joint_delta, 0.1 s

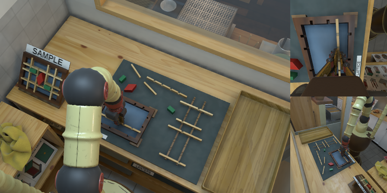R joints -32 17 36 106 1 20 111, 417 245 45, 0 1 -100, -99 -17 0, 7. Torso joints 255. Camera 77 -187 1352, 35 28 -89, 59 -81 -2

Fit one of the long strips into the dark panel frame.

R499505502497500496501493
